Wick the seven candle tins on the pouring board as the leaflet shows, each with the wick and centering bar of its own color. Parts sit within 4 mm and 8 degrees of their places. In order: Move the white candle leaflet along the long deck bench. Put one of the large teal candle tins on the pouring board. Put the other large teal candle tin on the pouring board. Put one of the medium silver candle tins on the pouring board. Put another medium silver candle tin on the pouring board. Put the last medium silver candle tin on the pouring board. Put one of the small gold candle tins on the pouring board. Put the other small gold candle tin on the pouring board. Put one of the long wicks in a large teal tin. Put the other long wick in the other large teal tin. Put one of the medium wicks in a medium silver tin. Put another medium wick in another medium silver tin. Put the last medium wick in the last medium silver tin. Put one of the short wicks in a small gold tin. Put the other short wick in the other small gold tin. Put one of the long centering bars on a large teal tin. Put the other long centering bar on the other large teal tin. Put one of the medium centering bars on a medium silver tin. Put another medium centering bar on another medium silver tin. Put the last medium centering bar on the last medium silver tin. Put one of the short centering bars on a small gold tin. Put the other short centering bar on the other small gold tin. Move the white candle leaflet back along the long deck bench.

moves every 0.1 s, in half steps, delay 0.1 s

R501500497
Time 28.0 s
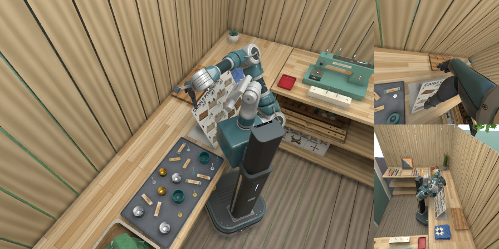C553 R492703445499600500466500594096t515488623i521606624m504606625r487607622l472604602e559672476

hold
Ri501500500r500489501l500498501
Ri502500500m501500500r500458494l502476507
Ri502500500m502500500r502437467l506446496
Rr503450448l507440468
Rl505463455
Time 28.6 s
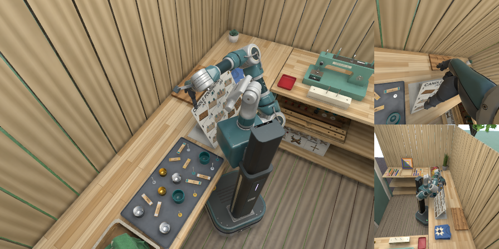C553 R492703445499600500466500594096t515488623i523605624m505606625r488561613l474576609e559672476

Rl501490465
Rl500500486
Rr500501495l500501494
R499498498
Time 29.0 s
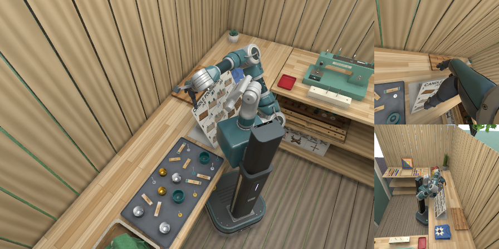C553 R492703445499600500466500594096t515488623i523606624m506606625r490539571l478539563e559672476

R499490498e500492500
R501480497e500480500
R501472497e501470502
R501464497e501462502
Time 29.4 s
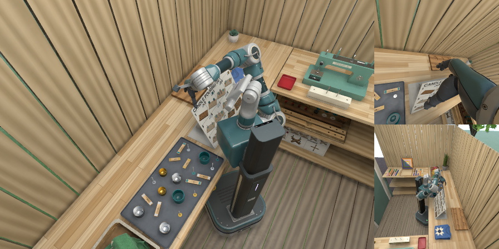C553 R492701445499600500466500594096t515488623i523606624m506606625r490540566l479539560e559670476

R501456497e500458500
R501446497e501454497
R501446497e501454497
R501452497e500454500
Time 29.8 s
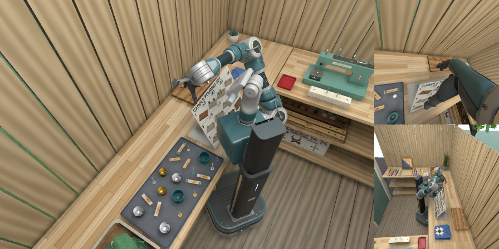C553 R492690445499600500466500594096t515488623i523606624m506606625r490540566l479539560e559659476

R501454497e500454500
R499454498e500456500
R499456498e500458500
R501460497e499460503
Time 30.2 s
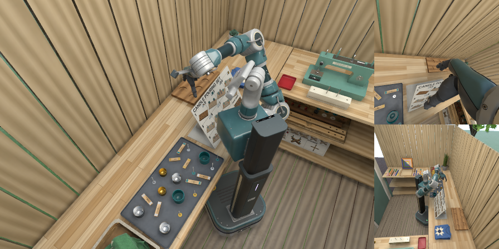C553 R492682445499600500466500594096t515488623i523606624m506606625r490540566l479539560e559652476

R501458497e501458502
R501458497e501458502
R501458497e500458500
R501460497e499458503
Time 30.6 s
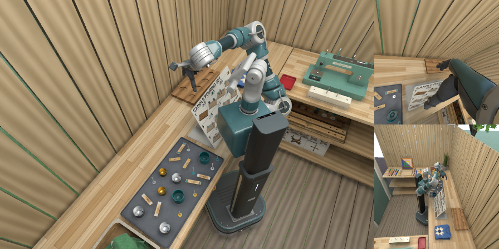C553 R492673445499600500466500594096t515488623i523606624m506606625r490540566l479539560e559644476

R501456497e501456502
R501452497e500454500
R501454497e500456500
R501456497e500456500
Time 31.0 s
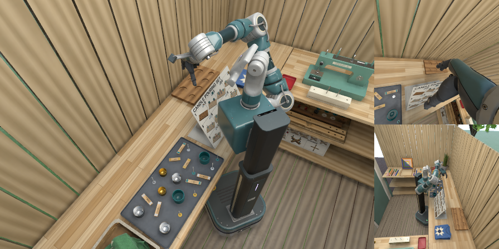C553 R492664445499600500466500594096t515488623i523606624m506606625r490540566l479539560e559635476

R499460498e500458500
R499456498e500458500
R501456497e500458500
R501456497e500458500
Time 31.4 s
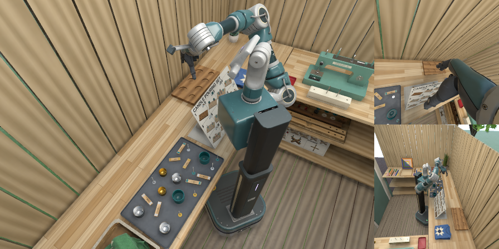C553 R492656445499600500466500594096t515488623i523606624m506606625r490540566l479539560e559626476

R501460497e501458502
R501458497e499458503
R501456497e498456501
R501456497e500456500
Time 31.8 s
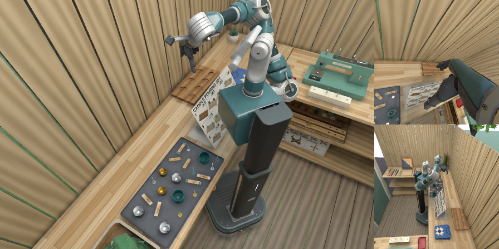C553 R492647445499600500466500594096t515488623i523606624m506606625r490540566l479539560e559617476

R501458497e500456500
R501460497e499458503
R501466497e498460505
R501476497e497470504
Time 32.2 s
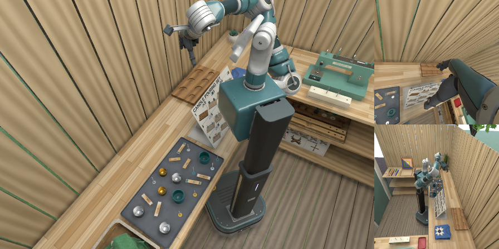C553 R492638445499600500466500594096t515488623i523606624m506606625r490540566l479539560e559608476

R501488497e499482503
hold
hold
hold
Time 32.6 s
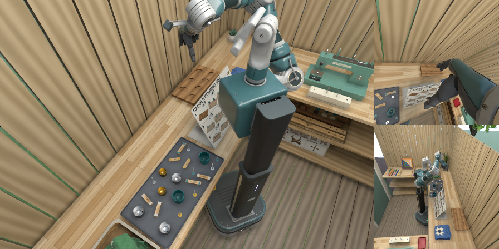C553 R492635445499600500466500594096t515488623i523606624m506606625r490540566l479539560e559604477

B499501502
B497505510
R498498496 B493510523
B488516538
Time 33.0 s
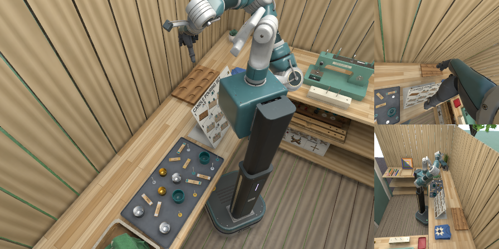C553 R492635444499600500465500594096t515488623i523606624m506606625r490540566l479539560e558604476

B483521550
B479526561
B476529569
B474532576
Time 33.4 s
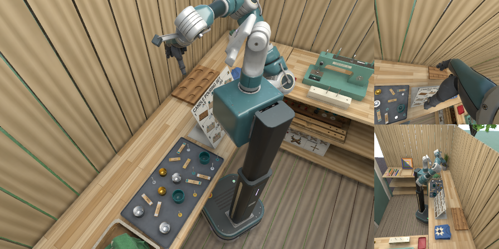C553 R480635423499600500451500587096t515488623i523606624m506606625r490540566l479539560e543604466

B473533580
B472534582
B472534582
B473533579
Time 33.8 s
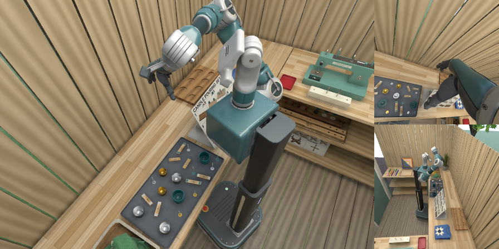C553 R469635390500600499433500574096t515488623i523606624m506606625r490540566l479539560e521604447

B475530574
B477527567
B481524558
B485520547
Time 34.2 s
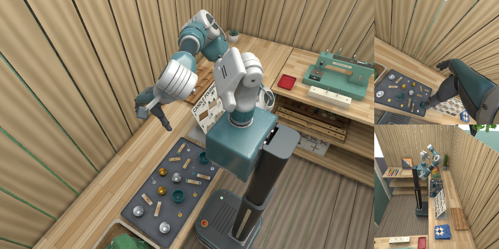C553 R466635357500600500419500559096t515488623i523606624m506606625r490540566l479539560e505604424

B489515534
B493509520
B498503508
hold
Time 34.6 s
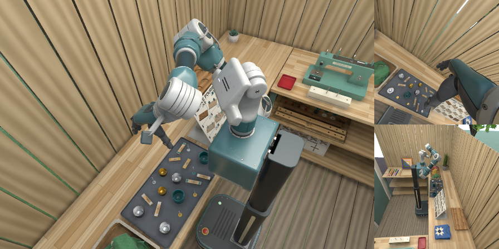C553 R466635344500600500415500552096t515488623i523606624m506606625r490540566l479539560e499604411

hold
hold
R503500494
hold
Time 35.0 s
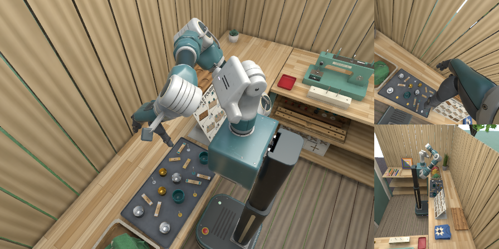C553 R466635345500600499415500552096t515488623i523606624m506606625r490540566l479539560e499604411

hold
hold
hold
R509510518t500504501i500493501m500496500e514494523
R519524542t500509501i500488501m500491500e532488549
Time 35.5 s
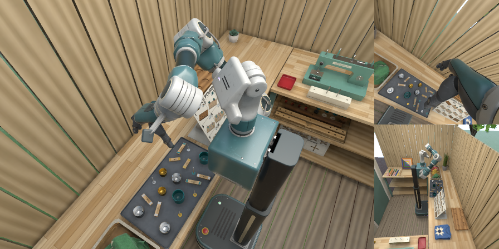C553 R466635345500600499415500552096t515488623i523606624m506606625r490540566l479539560e499604411

R530538571498500498500t500511501i500486501m500488500e555482577
R536546590t500513500i501488500m500488500e577482591
R539550599497500495500t500512500i501489500m500488500e588488596
R539552599497500493500t500512500i500489500m500488500e572510597
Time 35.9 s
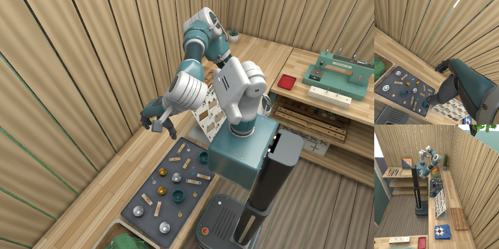C553 R471642357501600499415501552077t515500624i523590626m506594625r490540566l479539560e509601425

R537552596496502491500t500513500i500489500m500488500e551532599
R531550587496502491500t500512500i500490500m501488500
R518532554t500510500i500495500m501495500
R509512516t500502500i500497500m500495500
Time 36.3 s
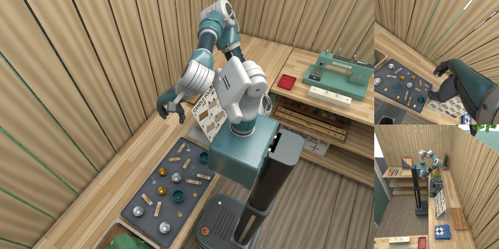C553 R479653377505600495415507552046t515516624i524576626m506578625r490540566l479539560e521606445

Rt500502500m500496500
Rt500506499i499495499m500495499r500500499l500500499
Rt500501500i500499500m500499500r500500499l501500500
Rt499500500r499500500
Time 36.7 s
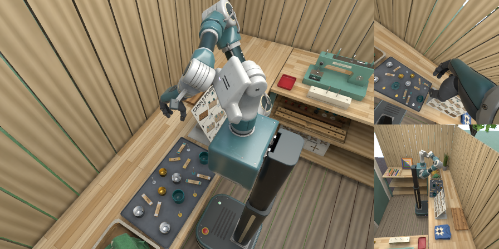C553 R480655379506600495415508552036t515521624i524572625m506572625r490540566l478539559e522607447

Rt500498500r500500501
R500498498
Re504508499
Re506516499
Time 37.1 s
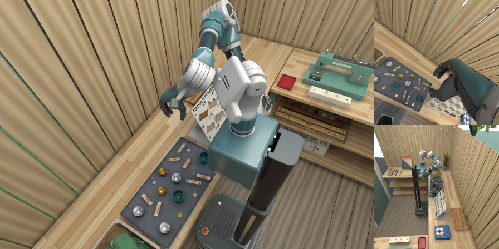C553 R480655380506600495415508552036t515521624i524572626m506572625r490540566l479539560e522607447

R501498496e509524498
Re509528496
Re509532494
Re507534493
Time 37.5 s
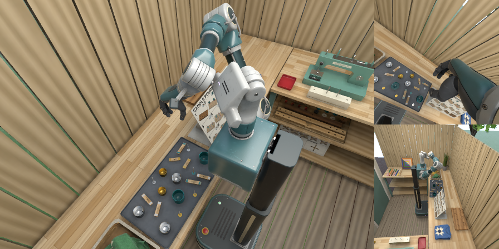C553 R480654380506600495415508552036t515521624i524572626m506573625r490540567l479539560e523611446

Re507534493
Re507532493
Re507530493
R501502496e505526493
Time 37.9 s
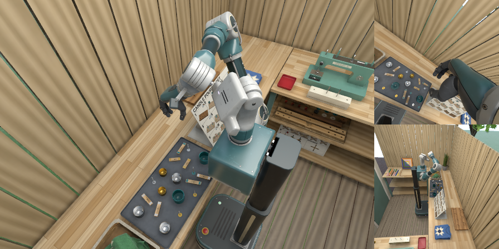C553 R480654380506600495415508552036t515521624i524572626m506573625r490540567l479539560e525618445

Re503522494
hold
Re500508498
hold
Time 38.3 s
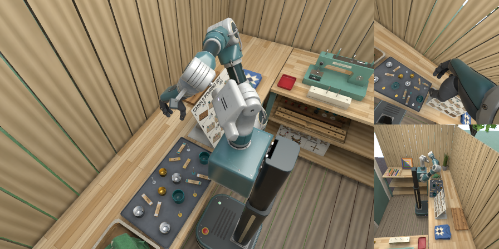C553 R480654380506600495415508552036t515521624i524572626m506573625r490540567l479539560e526622444

hold
hold
hold
R514522535498500498500e541512534
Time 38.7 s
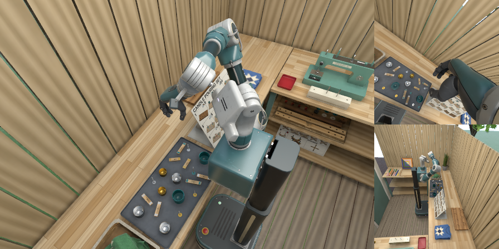C553 R480654380506600495415508552036t515521624i524572626m506573625r490540567l479539560e526623444

R529544576497500493500e579526565
R540556603496500491500e595544583
R540554601495500493500e579560580
R537554596495500493500e567574577
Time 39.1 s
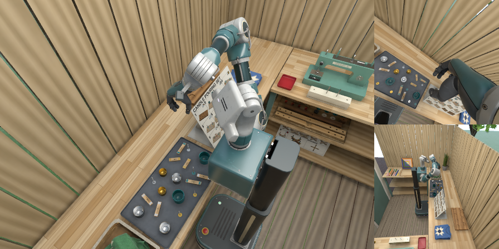C553 R485663395510599493416513552036t515521624i524572626m506573625r490540567l479539560e538627454

R534554594498500491500e566580571
R534554594498502491500e570586562
R536554594496502491500e576590553
R538552594496500491500e581592545
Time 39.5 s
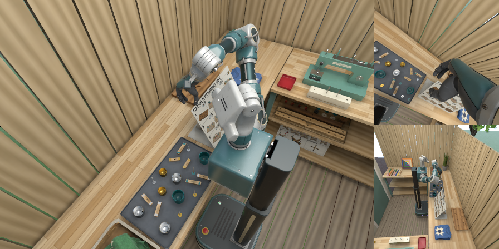C553 R493674414516598489417519552036t515521624i524572626m506573625r490540567l479539560e551643468

R537552596498500491500e583592534
R535554596497500493500e583592521
R534554594497500493500e583588511
R536554594497500493500
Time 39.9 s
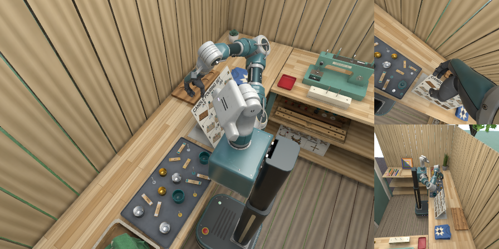C553 R500685435521597486418525551036t515521624i524572626m506573625r490540567l479539560e568661475

R536554594498502491500
R535554596498502491500
R535554596498500491500
R535554596497500493500
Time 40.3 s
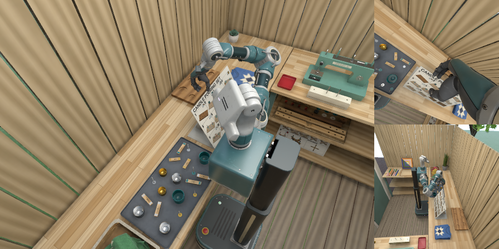C553 R508697454526595483420532551036t515521624i524572626m506573625r490540567l479539560e583677475

R535552596497500493500
R535552596497500495500
R536552594499500496500
R533550587
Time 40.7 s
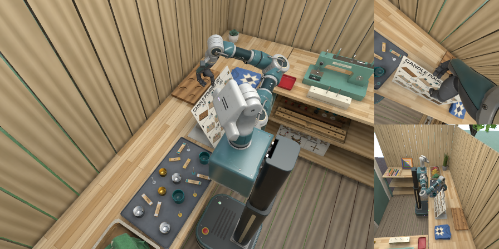C553 R515708474531593479421537550036t515521624i524572626m506573625r490540567l479539560e593686471

R529544576
R522532557
R515520537
R507508516
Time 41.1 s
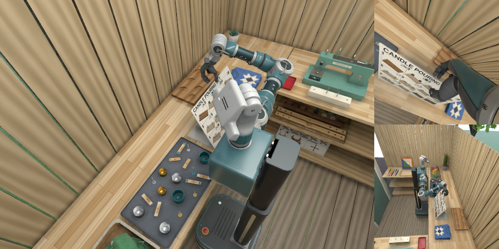C553 R521716489532593479422538550036t515521624i524572626m506573625r490540567l479539560e599689468

hold
hold
hold
hold
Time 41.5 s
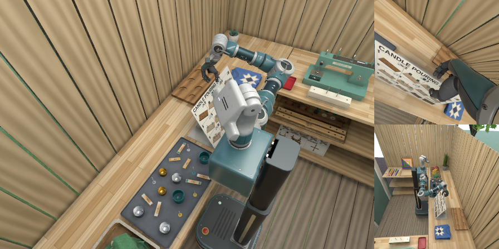C553 R521717490531593480422537550036t515521624i524572626m506573625r490540567l479539560e599689467

hold
hold
R499498494
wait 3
R495514503
R491532506
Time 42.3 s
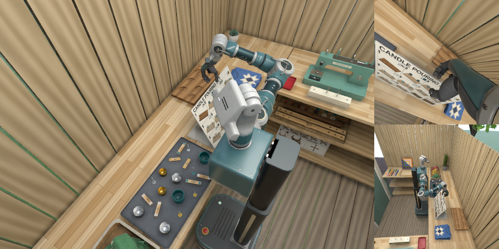C553 R521717490531593480422537550036t515521624i524572626m506573625r490540567l479539560e599689467

R490548508500502500500
R493554503
R500552498
R505544495500500500500
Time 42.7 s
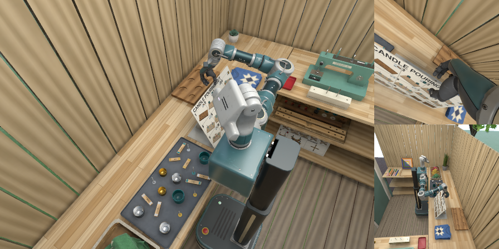C553 R519725492531593480422537551036t515521624i524572626m506573625r490540567l479539560e599689467

R507534493e510512490
R505526493
R503512494
hold
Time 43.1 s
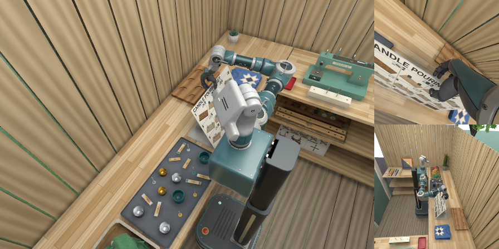C553 R520733491531593479422538550036t515521624i524572626m506573625r490540567l479539560e601691466

hold
R501500496t500502500i500496500m500497500
Rt500504500i500494500m500495500
Ri500494500m500495500
Rt500504501i500494500m500495500
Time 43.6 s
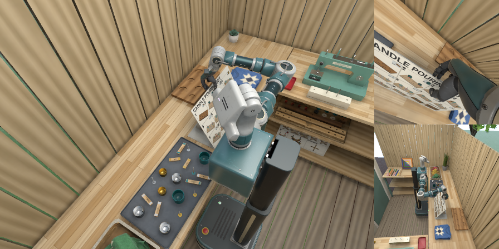C553 R521734491531593479422538550032t515523624i524568626m506570625r490540567l479539560e602691466

Ri500494500m500495500
Rt500504500i500494500m500495500
Rt500506500i500494500m500495500
Rt500506500i500494500m500495500
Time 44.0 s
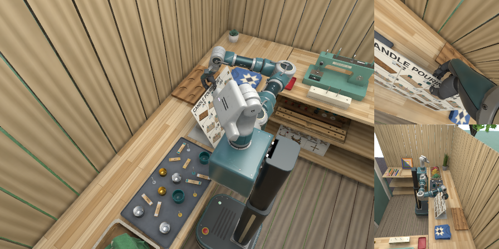C553 R521734491531593479422538551021t515527625i524561626m506564625r490540567l479539560e602691466

Rt500505500i500494500m500495500
Rt500506500i500493500m500495500
Rt500506500m500495500
Rt500506500i499498499m500495500
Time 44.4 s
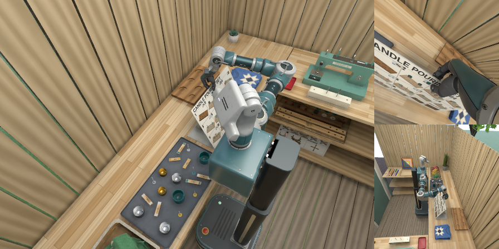C553 R521734491531593479422538551007t515534625i524554627m506557626r490540567l479539560e602691466

R503496496t499506500i499499499m500495500
R512492490t500507498i499494498m500497499r500500499
R521488486t502520491i497488495m499493495r500500497l500500498
R530484481t504532484i495483493m499488492
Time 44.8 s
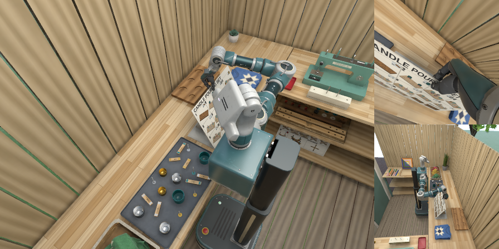C553 R521733491532593479422538551000t515537626i524551626m506552626r490540566l479539560e602691465

R533482478t505536481i494482492m499487492r500500497l500500497
R531480477i494483492r500500497
R526474480m498489493r500500497l501501497
R519460487t505535482m501488493r500500497
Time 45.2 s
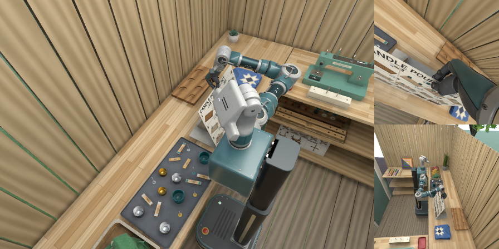C553 R527730487531593480422537551000t515538625i525549625m504551624r490540563l479539557e607693461

R510446492
R503436494t506535481r500500497l500500498
R499430496
R499426496
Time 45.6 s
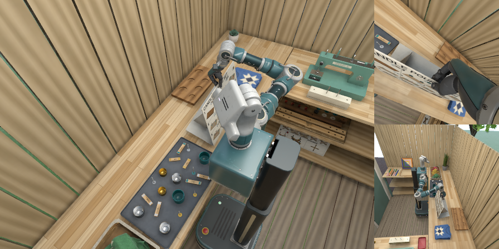C553 R530721485531593480422537551000t515538624i524549625m505551624r491540560l479540554e608693461

R498426498i494482492r499501498l500501498
R500436498
R500446498
R501460496t505535482m500488493r500502499l500501499
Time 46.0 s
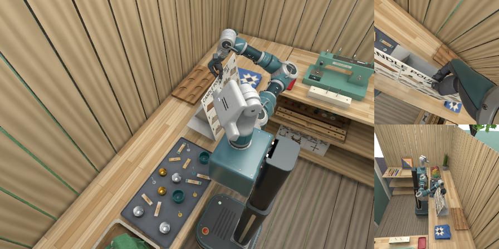C553 R530707485531593480422537551000t515538624i524549625m505551624r490540557l479541552e603691465

R501470496
R501484496
Rm497489494r500501500
hold
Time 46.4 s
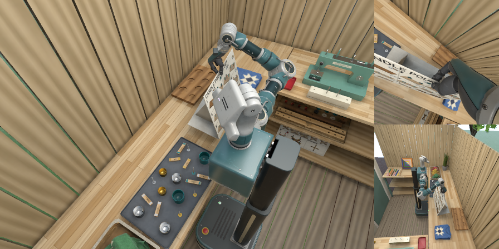C553 R530701485531593479422537550000t515538624i524549625m509551624r490542556l478542551e601689466

hold
hold
R486496485
R468496474
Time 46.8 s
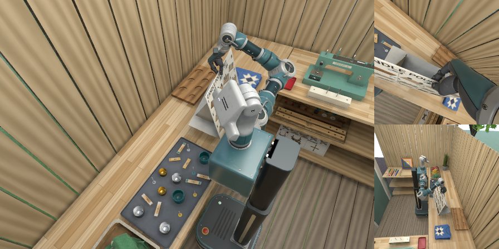C553 R530701485531593479422537550000t514538624i524549625m509552624r490543556l478542551e601689466

R446496460
R434496451500502500500t507535481i495484492m496488493
R427496444
R423496443500504500500
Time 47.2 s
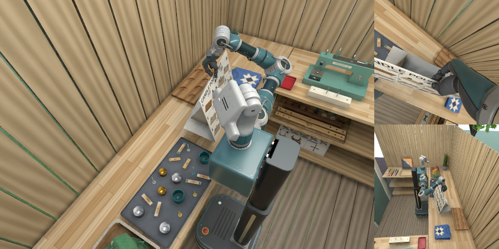C553 R521701479531593480423537551000t514538624i524549625m509552624r490543556l478542551e595686470

R423496441500504500500e441468524
R425496442500504500500e441464522
R425496442500504500500e438462519
R425498442500506500500
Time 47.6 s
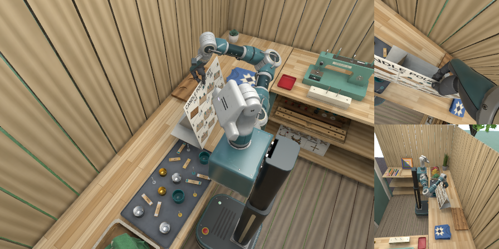C553 R505701468531593479424537553000t515539624i523550625m509552624r490543556l478542551e582680475

R423496443
R425496443500504500500
R425496443500504502500
R425496442500504502500
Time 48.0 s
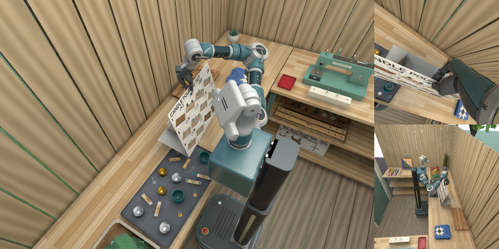C553 R489701457531593478426538555000t515539624i523550625m509552624r490543556l478542551e566673479

R425496442500506500500t508535481m496486492
R425496442e416468493
R425496443500504500500e417468487
R425494443500504502500
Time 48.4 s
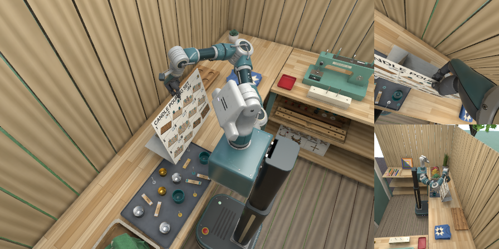C553 R474700446530593477428538558000t515539624i523550626m508552624r490543556l478542551e548667478

R425496443500506502500m498487493
R425496442
R425496442500504500500i495483492m500488494
R425496442500504500500m504491496
